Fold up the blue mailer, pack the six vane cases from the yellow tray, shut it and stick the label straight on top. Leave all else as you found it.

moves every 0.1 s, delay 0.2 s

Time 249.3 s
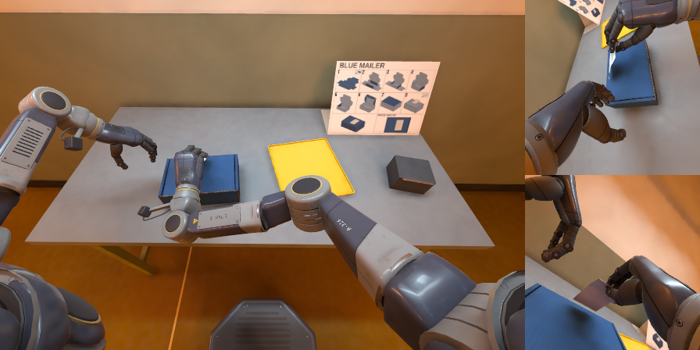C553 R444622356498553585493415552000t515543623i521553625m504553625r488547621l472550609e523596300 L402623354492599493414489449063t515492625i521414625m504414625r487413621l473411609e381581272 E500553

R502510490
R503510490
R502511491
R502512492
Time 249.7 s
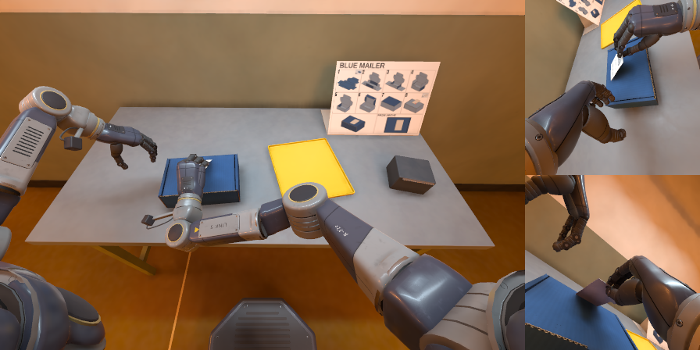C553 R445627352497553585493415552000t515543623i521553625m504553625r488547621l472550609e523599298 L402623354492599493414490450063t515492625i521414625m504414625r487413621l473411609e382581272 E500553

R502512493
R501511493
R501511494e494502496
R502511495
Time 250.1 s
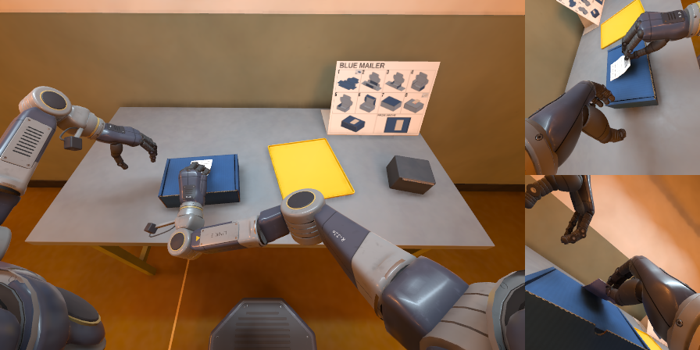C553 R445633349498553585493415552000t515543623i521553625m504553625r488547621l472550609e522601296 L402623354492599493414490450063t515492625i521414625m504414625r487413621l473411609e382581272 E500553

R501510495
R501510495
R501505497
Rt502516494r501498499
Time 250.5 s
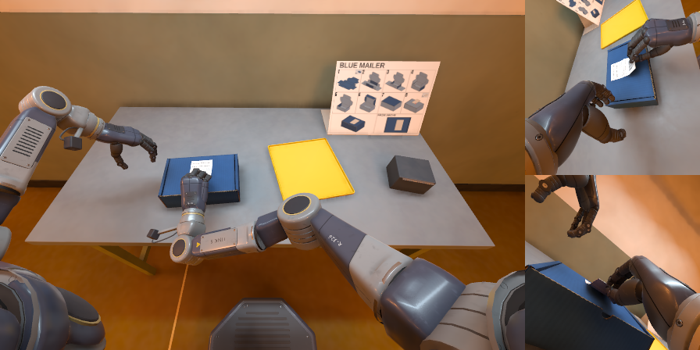C553 R445638348498552585493415552000t515543623i521553625m504553625r487547621l472550609e520602294 L402623354492599493414490450063t515492625i521414625m504414625r487413621l473411609e381581272 E500553

hold
hold
L517503503
L534506506
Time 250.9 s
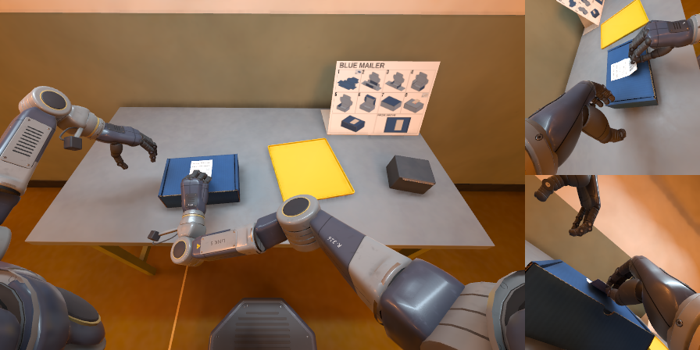C553 R445638348498553585493415552000t515543624i521553625m504553625r488548621l472550609e520603294 L402623354492599493414490450063t515492625i521414625m504414625r487413621l473411609e381581272 E500553

L541507508e508505511
L541506508e508503513
L540507508e510504515
L539508508e511505514
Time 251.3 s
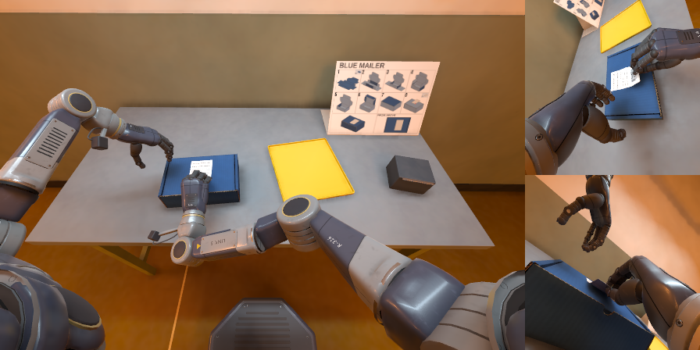C553 R445638348497553585493415552000t516542624i521553625m504553625r488548621l472550609e520603294 L418626358492599493414489450063t515492625i521414625m504414625r487413621l473411609e384583276 E500553

L537510507e511505513
L531513506
L519517503
L507521500
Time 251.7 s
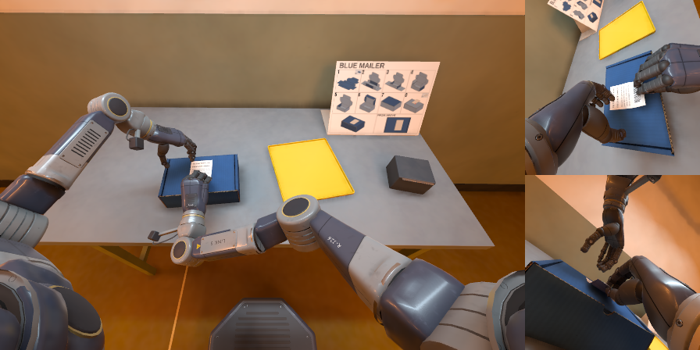C553 R445638348498553585493415552000t516542624i521553625m504553625r488548621l472550609e520603294 L433631361492599493414489450063t515492625i521414625m504414625r487413621l473411609e389585282 E500553

L501520499
Rr501497498 L500516499
L501513499
L501512499
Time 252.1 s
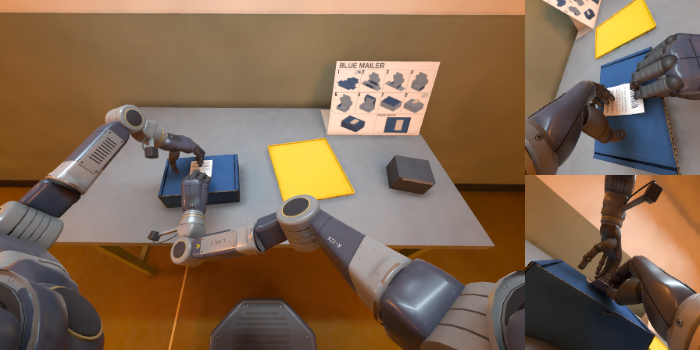C553 R445638348498553585493415552000t515542624i521552625m504553625r488548621l472550609e520603294 L435640362492599493414489450063t515492625i521414625m504414625r487413621l473411609e391590282 E500553

L500511498
Li500497500m500497501
Rr500499499 Lm500497502
Li500496501m500496502
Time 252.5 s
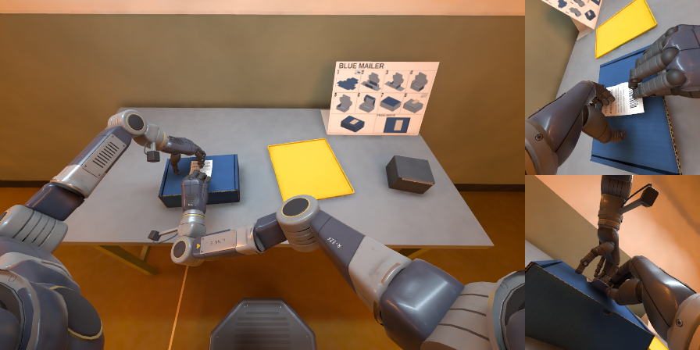C553 R445638348497552585493415552000t516542624i521552625m504553625r489547620l472550609e520603295 L435641363494600495414492449061t515492625i521416625m504416624r487413621l473411609e391591282 E500553

R501500500t501512495i499491496m500495497
R501499501t500504499i500497499m500498499r500499500 Li500495501m500495502
R501498501t500499500i500501500m500501500r500501500l500501500
R501497502t500498500i500502500m500502500r500502500l500503500 Li500494500m500495502
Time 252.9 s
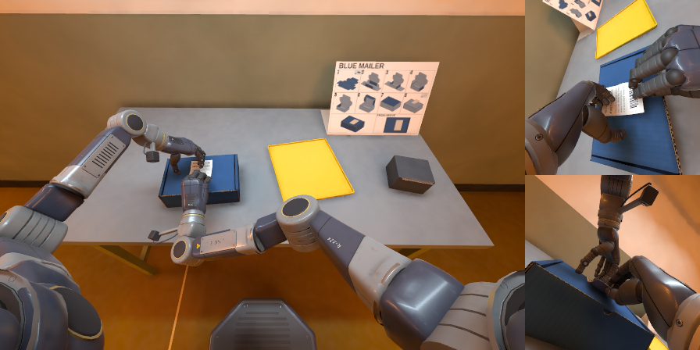C553 R445638348497552585493415552000t516542624i522553625m504553625r488547620l472550609e520603295 L435641363494600495414493449061t515492625i521416626m504416625r487413621l473411609e391592282 E500553

R500497502t500497500i500503500m500504500r500504500l500504500 Lm499494502
R500497502t500496500i500504500m500505500r500505500l500505500
R501497502t500487500i500511500m500511500r500516501l500515500 Li500493499
R501497502t500485500m500510500
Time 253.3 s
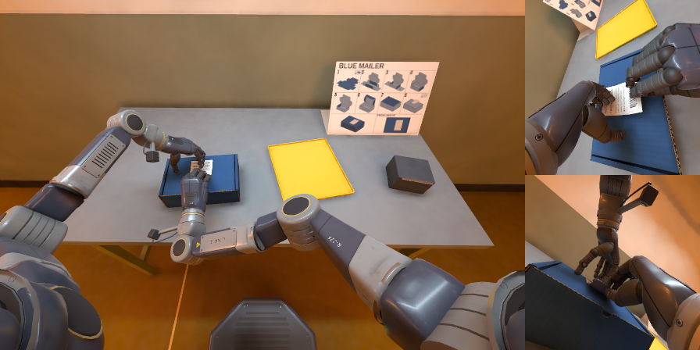C553 R445637349498553585493415552003t515539624i522556625m504557625r488551620l472554609e520602295 L435641363494600495414493449062t515492625i521416626m504415625r487413621l473411609e391592282 E500553

R501497502t499486499r499512501 Li500493499m500493502
R500497502t499491499l500504500
Li500497500
R501498498 Lm499491503
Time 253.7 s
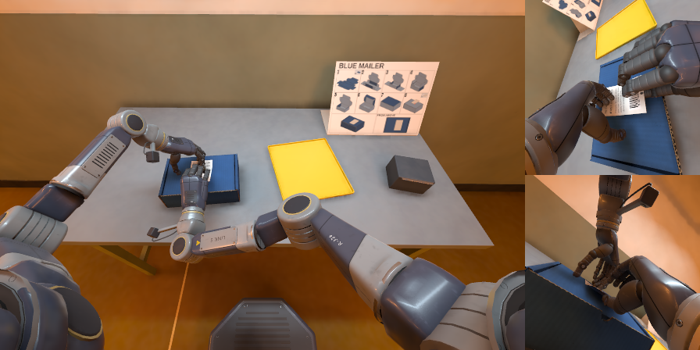C553 R445636350498553585493415552028t516523624i522565625m504566625r488566621l472568609e520602296 L435641363494600495414493450064t515492625i521411625m504416624r487413621l473411609e391592282 E500553

R501498496t499500500 Li500499501
R501499494t498501501i499501501 Lm499490503
R501499492t498503501 Li500500501
R501499491
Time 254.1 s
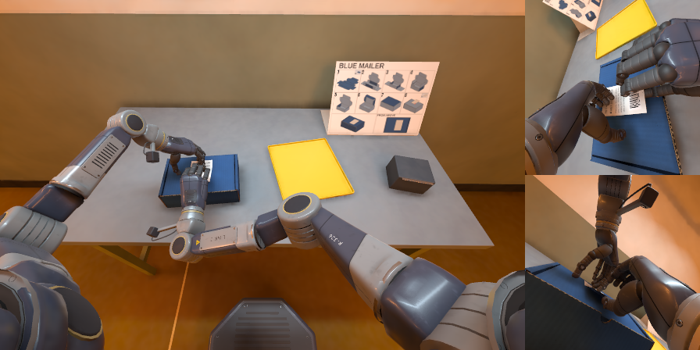C553 R445636349498552585493415552029t516522624i521566625m504567625r487566621l472568609e521602295 L435641362494600495414493449064t515492625i521411626m504416625r487413621l473411609e391592281 E500553

R501499491499500500500t497503500 Li500501500m499489503
R500499491t497502500 Li500501499m499488502
R500498490t496502499 Li500501499
R501499492t500501499 Li500502499m499487502
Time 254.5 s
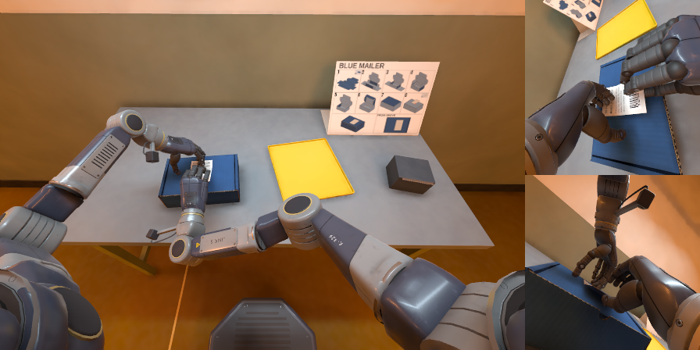C553 R445636347498553585493415552025t515526625i521567626m504567625r487566621l472568609e521602295 L435640362494600495414493450063t515492625i521412626m504416625r487413621l473411609e391592281 E500553

R502500496t501501500 Li500501500m499487502
R501500498
Lm499487502
hold
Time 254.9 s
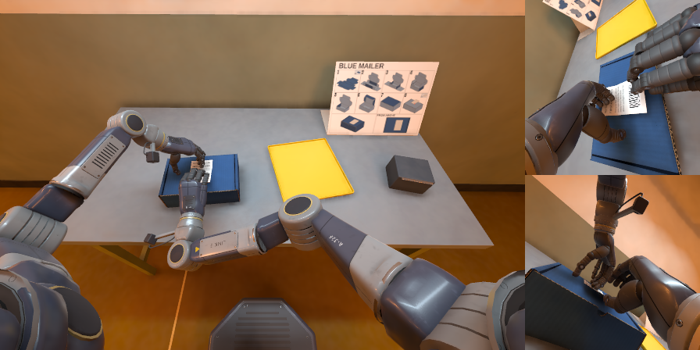C553 R445635344498553585493415553024t514527624i521567626m504567625r487566621l472568609e521603296 L435641363494600496414493449063t515492625i521413625m504415625r487413621l473411609e391592282 E500553

Lm499486502
hold
Li500501500m499486502
Lm499485502
hold
R501501501
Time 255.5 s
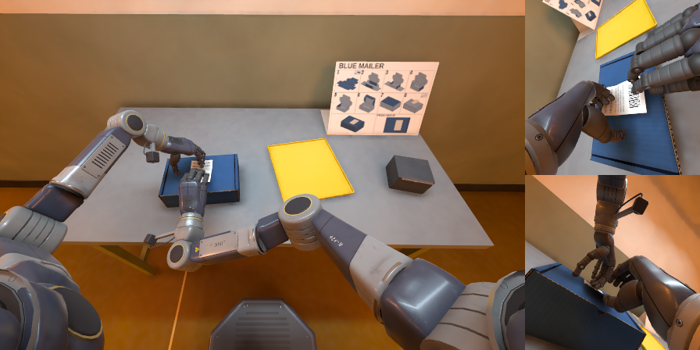C553 R445635344498553585493415553024t514527625i521567626m504567625r487566621l472568609e521603295 L435641363494600496414492449063t515492625i521413625m504415625r487413621l473411609e391592282 E500553

hold
R501500501 Lm499485503
R501500501 Lm499484503
hold
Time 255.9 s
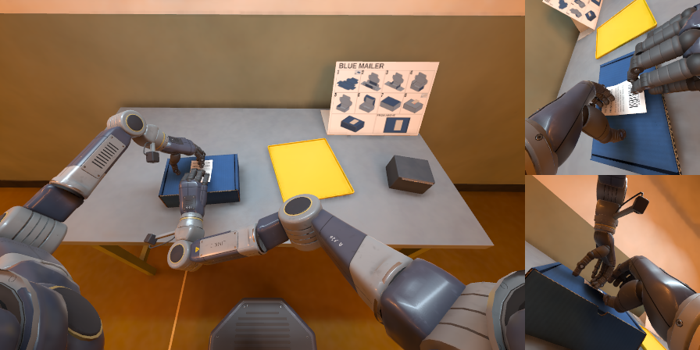C553 R445636345498553585493415553024t514527625i521567626m504567625r487566621l472568609e521603295 L435641363494600496414492449063t515492625i521414625m504415625r487413621l473411609e391592282 E500553

hold
R501500497t501492500i500508500m500508500r500508500l500508500
R502500493t501484500i500516500m500516500r500516500l501513500
R502498488t500478500i500521500m500521500r500522500l500519500 Lm499483502
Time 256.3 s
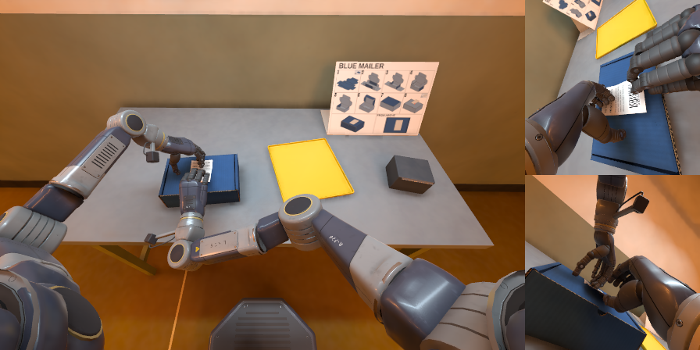C553 R445635345498553585493415553024t514527625i521567626m504567625r487567621l472569609e521603296 L435640363494600496414493449063t515492625i521414625m504414625r487413621l473411609e391592282 E500553

R503496482r500515500l501514500
R507490475r500508500e503499503
R513483471l500503499
R522477475r500501500
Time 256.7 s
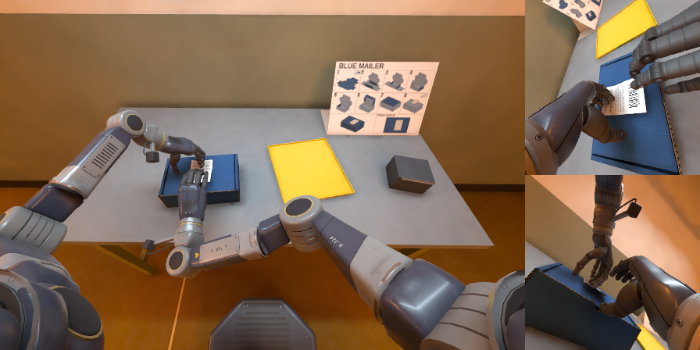C553 R446634338498553585493415553067t515506625i521588626m504588625r487588621l472589609e522604296 L435640363494600496414493449063t515492625i521414625m504414625r487413621l473411609e391592282 E500553

R529474480e524503508
R531472483e530511502
R529474485e530517495 Lm500483502
R519484492e519513495
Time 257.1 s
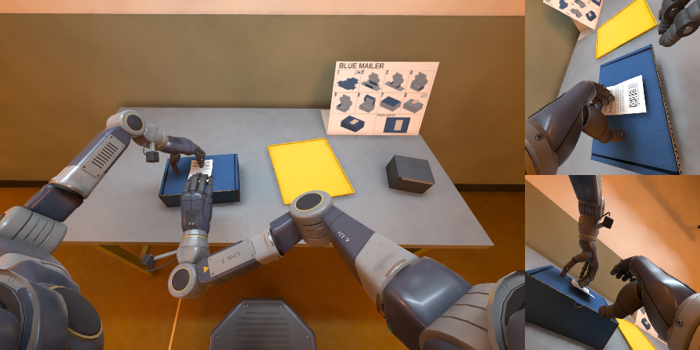C553 R456624327497553585493415553070t515504625i521589626m504589625r487589621l472590609e532605298 L435640363494600496414493449063t515492625i521414625m504414625r487413621l473411609e391592282 E500553

R507494498
hold
hold
hold
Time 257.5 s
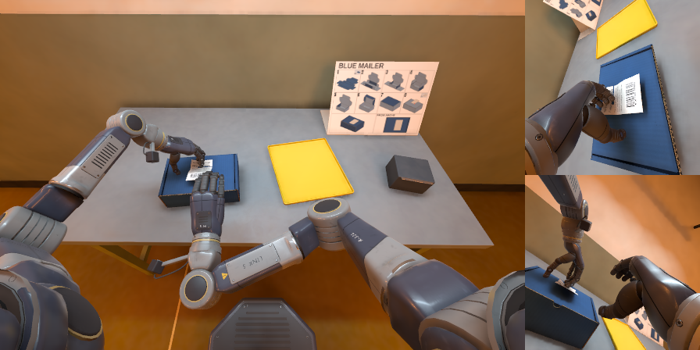C553 R462618324498553585493415553070t515504625i521589626m504589625r487590621l472591609e537609297 L434640363494600496414493449064t515492625i521414625m504413625r487413621l473411609e391592282 E500553

hold
hold
Lm499485502
Lm499486502
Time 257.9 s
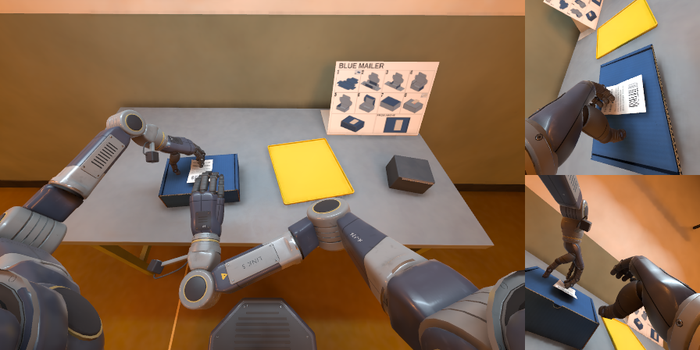C553 R462618324498553585493415553070t515504625i521589626m504589625r487590621l472591609e537609297 L435640363494600496414493449064t515492625i521414625m504412625r487413621l473411609e391592282 E500553

hold
hold
hold
Lm499487502
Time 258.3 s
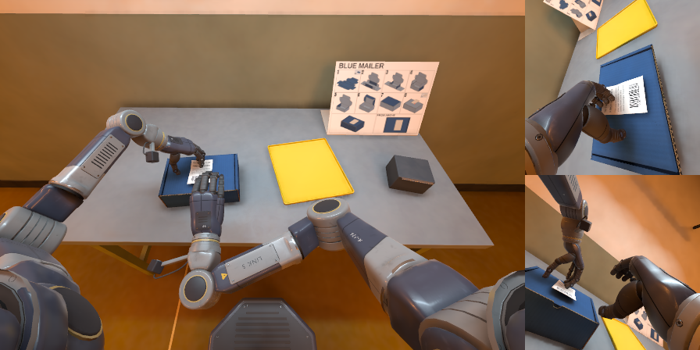C553 R462618324498553585493415553070t515504625i521589626m504589625r487590621l472591609e537609297 L435640363494600496414493449064t515492625i521414625m504412625r487413621l473411609e391592282 E500553

hold
hold
hold
hold
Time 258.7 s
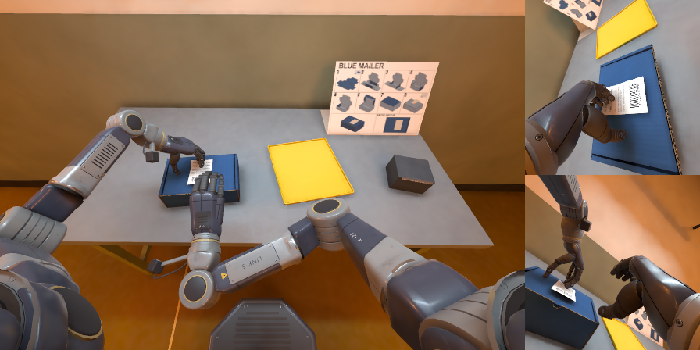C553 R462618324498553585493415553070t515504625i521589626m504589625r487590621l472591609e537609297 L435640363494600496414493449064t515492625i521414625m504412625r487413621l473411609e391592282 E500553

Lm500488502
hold
hold
hold
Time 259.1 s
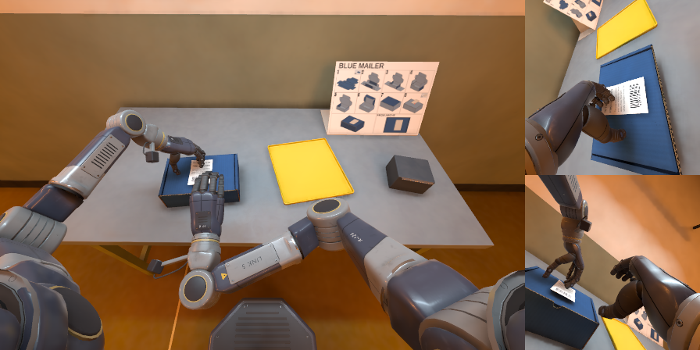C553 R462618324498553585493415553070t515504625i521589626m504589625r487590621l472591609e537609297 L435640363494600496414493449064t515492625i521414625m504412625r487413621l473411609e391592282 E500553

Lm499489502
hold
L501505498
L500496498e498491504
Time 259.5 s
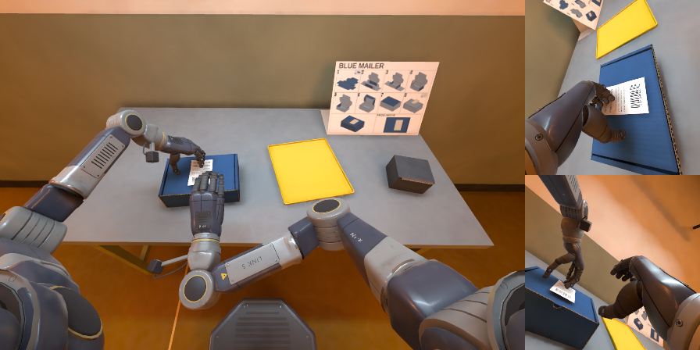C553 R462618324498553585493415553070t515504625i521589626m504589625r487590621l472591609e537609297 L435640363494600496414493449064t515492625i521414625m504412625r487413621l473411609e391592282 E500553

L501492491
L503492479m500496500
R502499497 L503497475m501508499
L502504481m501511498
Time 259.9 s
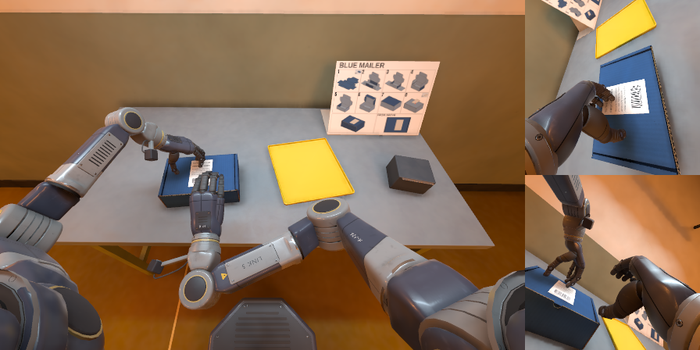C553 R462618323498553585493416553070t515504625i521589626m504589625r487590621l472591609e537608296 L435638359493600494414490449069t515492625i521414625m503402627r487413621l473411609e389590278 E500553

L502510490
L502513497m500504499
L501511499
hold
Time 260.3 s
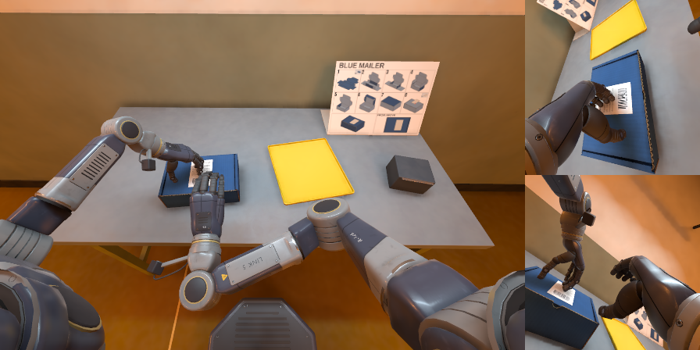C553 R463618323498553585493415553070t515504625i521589626m504589625r487590621l472591609e537608297 L436640353493600494414490449064t515492625i521414625m504413625r487413621l473411609e388593275 E500553

L499503498i500498501
L499494498m500499502e497492503
L501489490e494492497
L503490478e492498486
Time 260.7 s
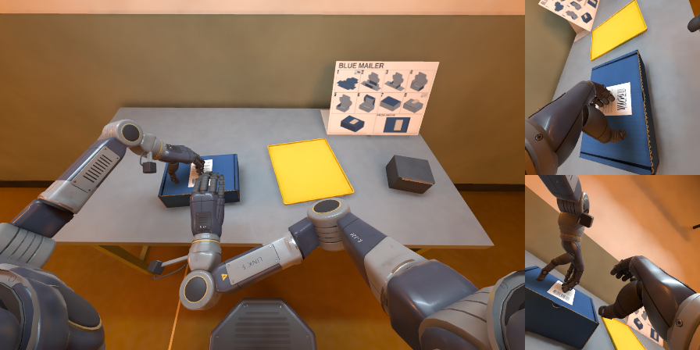C553 R462618323498553585493415553070t515504625i521589626m504589625r487590621l472591609e537609297 L435640353493600494414491449064t515492625i521414626m504413625r487413621l473411609e388593274 E500553

L503498475
L503505482
L502511491
L501514497m500500499
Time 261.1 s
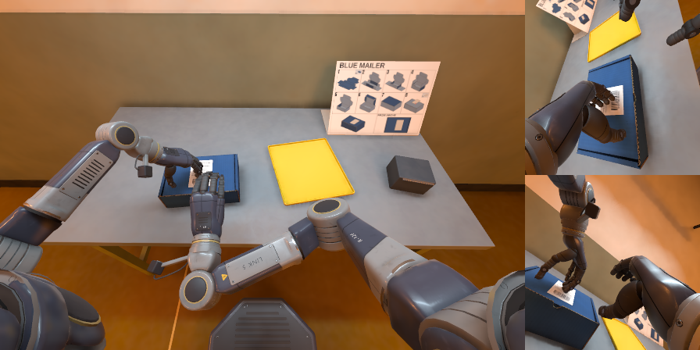C553 R463618323498553585493415553070t515504625i521589626m504589625r487590621l472591609e537609296 L436638345492599493414490449064t515492625i521413626m504414626r487413621l473411609e385594268 E500553

L500511499
hold
Li500500499m500498501
hold
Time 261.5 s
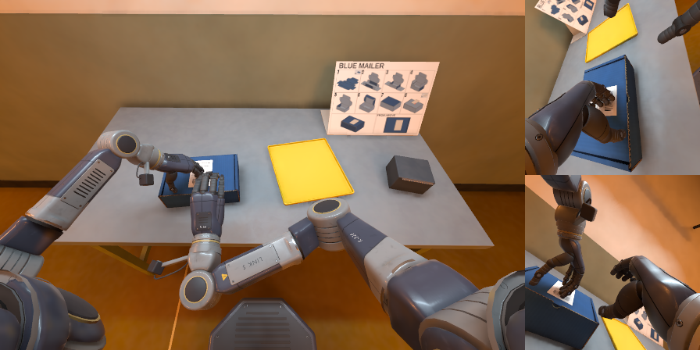C553 R462618323498553585493415553070t515504625i521589626m504589625r487590621l472591609e537609297 L436641345494600495414492449063t515492625i521413626m504415625r487413621l473411609e385596267 E500553

Li500501500m500498501
Lm500497502
Lt500501500i500500501m500496502l500499500
L498498499t500509500i500491501m500486502r500491500l499492497
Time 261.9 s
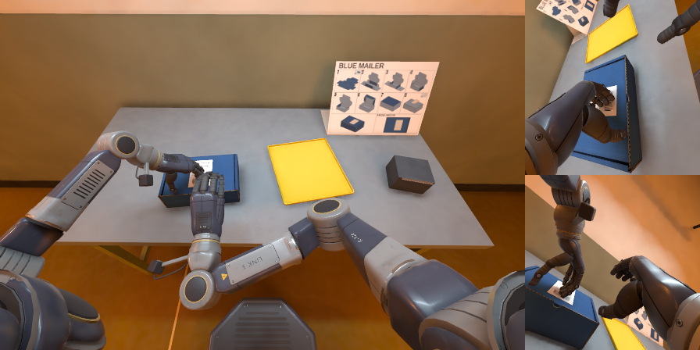C553 R462618323498553585493415553070t515504625i521589626m504589625r487590621l472591609e537609297 L436641345494600495414493449063t515492625i521414625m504415624r487413621l473411609e386596267 E500553

L498483499t500510499i500488500m500482501r500490500
L487472502m500483500l499493497e492481505
L469470505t500504500i500498500m500497500l500497499e490479502
L456473507i500501500m500504500e491482500
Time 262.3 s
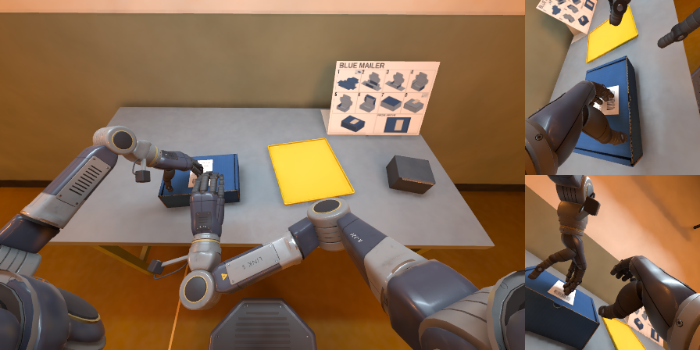C553 R463618323498553585493415553070t515504625i521589626m504589625r487590621l472591609e537608296 L434635344493599493414490450085t515501624i521403625m504399626r487404621l472404607e384592267 E500553

L451477508m500506500e493483501
L449479510e494482503
R501500500 L449480510e496482506
L450480510e497480509
